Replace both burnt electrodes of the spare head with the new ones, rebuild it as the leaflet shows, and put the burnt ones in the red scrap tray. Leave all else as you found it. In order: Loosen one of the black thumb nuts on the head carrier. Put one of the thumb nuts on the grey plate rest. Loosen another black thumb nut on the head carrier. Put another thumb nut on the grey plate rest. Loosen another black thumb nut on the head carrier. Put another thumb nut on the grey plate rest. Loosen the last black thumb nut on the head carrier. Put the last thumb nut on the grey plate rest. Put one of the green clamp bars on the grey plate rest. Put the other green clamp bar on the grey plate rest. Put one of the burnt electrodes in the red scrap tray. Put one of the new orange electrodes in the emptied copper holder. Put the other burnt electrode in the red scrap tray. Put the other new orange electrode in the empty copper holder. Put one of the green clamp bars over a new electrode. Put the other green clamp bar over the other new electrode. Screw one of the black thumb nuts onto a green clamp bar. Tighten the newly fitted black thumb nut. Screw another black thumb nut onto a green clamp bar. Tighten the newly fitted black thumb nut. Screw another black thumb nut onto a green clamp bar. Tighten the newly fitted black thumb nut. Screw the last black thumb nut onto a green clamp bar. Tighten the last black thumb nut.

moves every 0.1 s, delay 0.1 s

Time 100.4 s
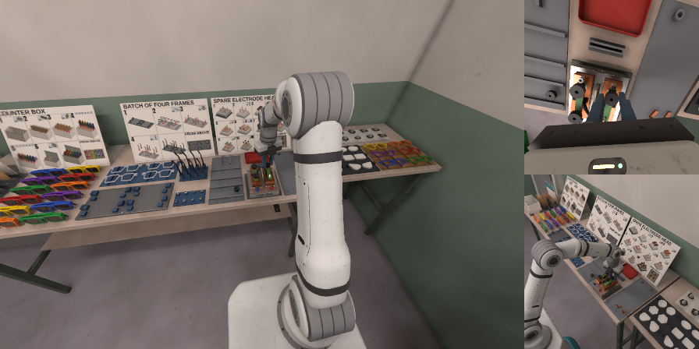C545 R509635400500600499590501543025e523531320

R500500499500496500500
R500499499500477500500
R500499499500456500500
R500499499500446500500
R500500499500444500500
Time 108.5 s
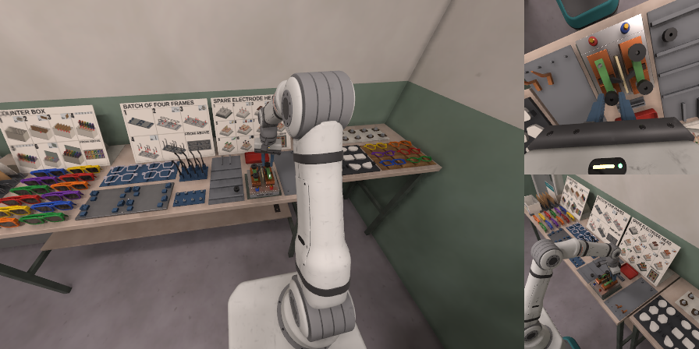C545 R509635401500600501400500501025e523531320

R500500499500444500500
R500500499499444500500
R500500499499444500500
R500500499500444500500
R500500499500445501500
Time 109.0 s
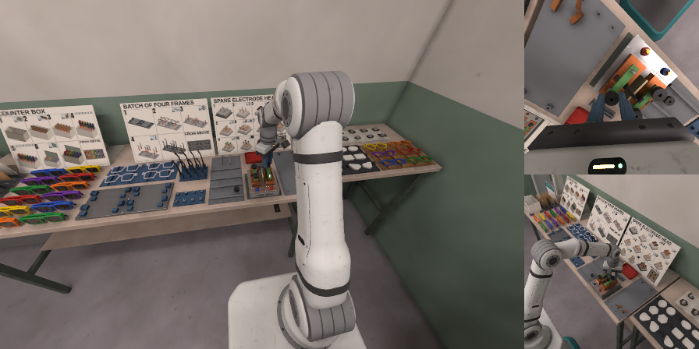C545 R509635401500600500439500420025e523531320

R500500500499445500500
R500499500500444500500
R500500500500444500500
R500500500500445500500
R500500500500445500500
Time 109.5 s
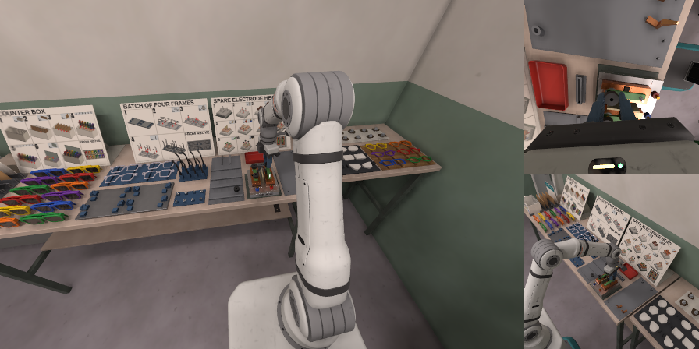C545 R508635401500600499546500411025e523531320

R500499500500444501500
R500500500500444501500
R500500500500448500514
R500500500500467500506
hold
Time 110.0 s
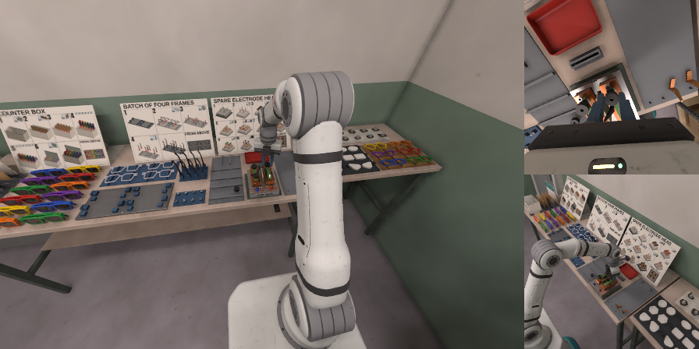C545 R509635400500600499599500488029e523531320

hold
hold
hold
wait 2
R500499499500522500500
R500499500500545500500
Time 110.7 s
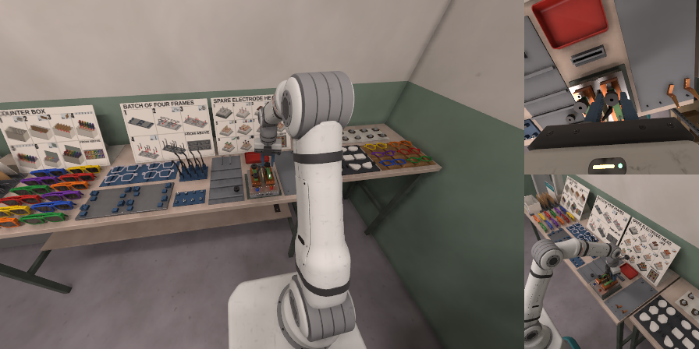C545 R509635400500600499600500492031e523531320

R500500500500554500500
R500500500500555500500
R500500499500555500500
R500500500500555499500
R500500500500555499500
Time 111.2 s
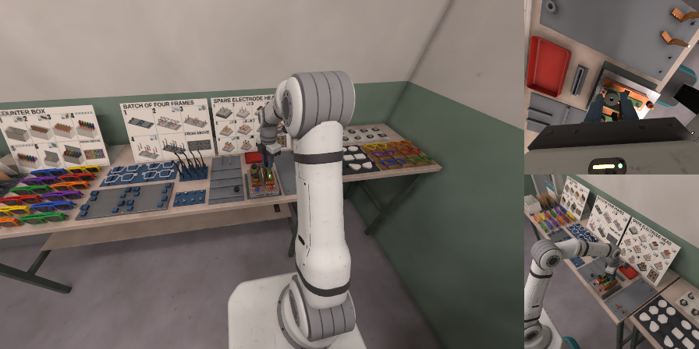C545 R508635400499600499553500415031e524531320

R500500500500555500500
R500500499500555500500
R500500500500555500500
R500500500500555500500
R500499500500555500500
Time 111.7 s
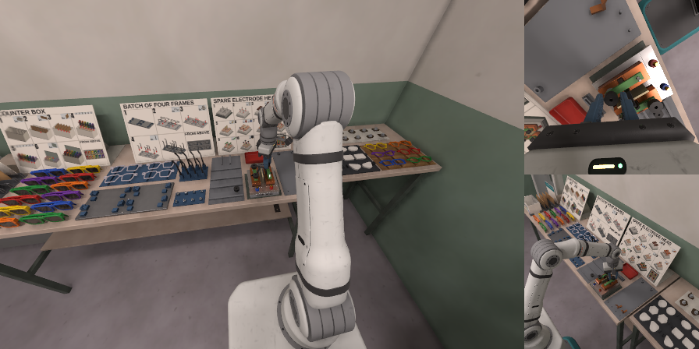C545 R509635401500600500456500410031e523531320

R500499500500555500500
R500500500500555500500
R500500500499555500500
R500500500499555500500
R500500500500555500500
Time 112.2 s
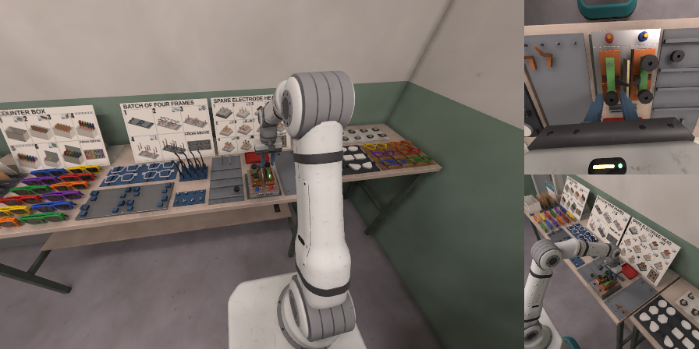C545 R509635401500600500400500491031e523531320

R500500500500551500488
R500500500500532500500
R500500500500512500500
hold
R500500500500496500500
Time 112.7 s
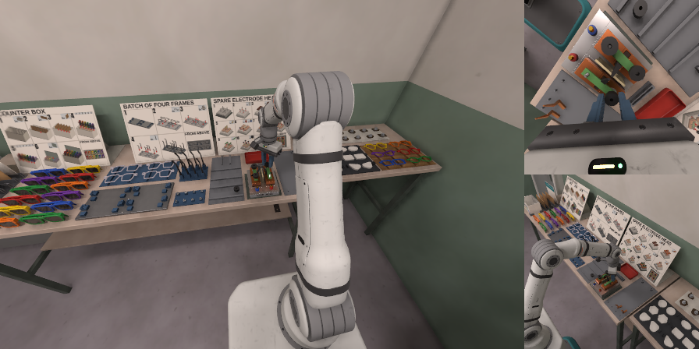C545 R510635401500600500418500557025e523531320

R500500500500477500493
R500500500500457500500
R500500500500447500500
R500500500500445500500
R500500500500445501500
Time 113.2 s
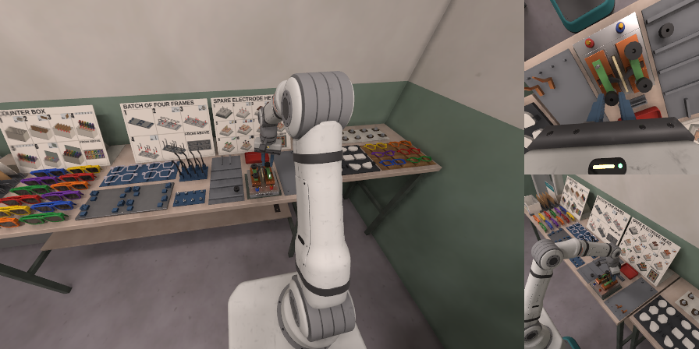C545 R509635401500600500402500518025e523531320

R500500500500445501500
R500500500500445501500
R500500500500445501500
R500500500500445501504
R500500500500445501500
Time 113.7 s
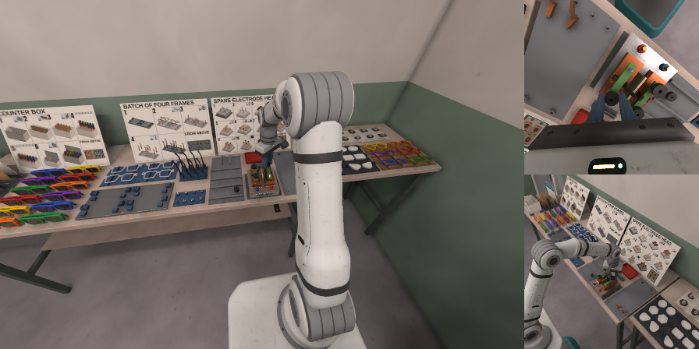C545 R509635401500600500441500419025e523531320

R500500500500445500500
R500500500500445500500
R500499500500445500500
R500498500500445501500
R500498500500445501500
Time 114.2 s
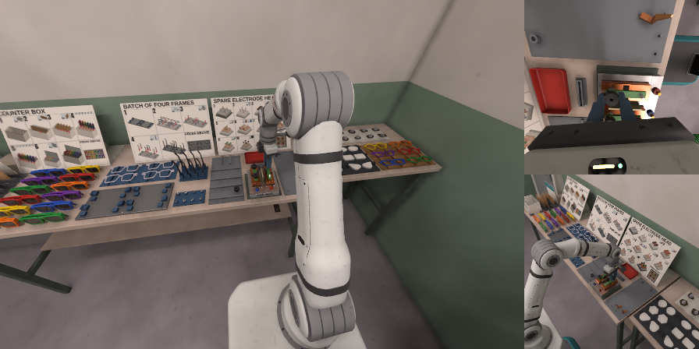C545 R508635401500600499528499404025e523531320

R500498499500445500500
R500498499500445500500
R500497500500449500500
R500498500500468501500
R500499500500488501500
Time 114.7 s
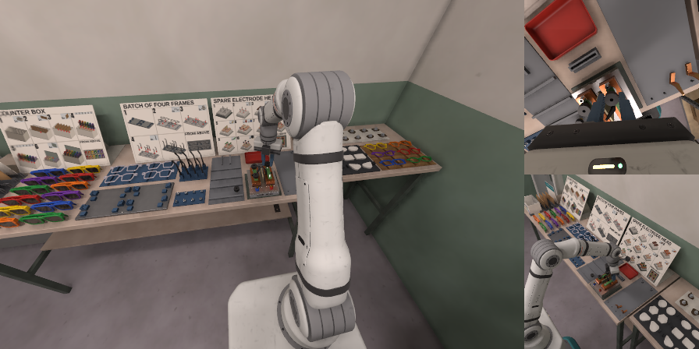C545 R509634400500600499598500481025e523531320

R500500500500498500500
hold
hold
R500495499
R499491499500502500500
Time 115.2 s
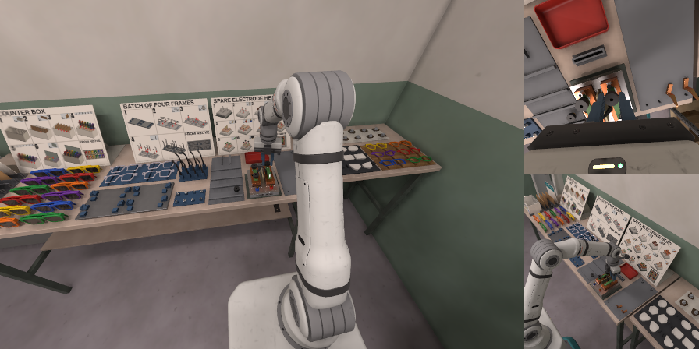C545 R509634400500600499600500492025e524531320

R494486501500514500500
R488485504500528500500
R477487506500540500500
R468491507500547500500
R461495510500550500500
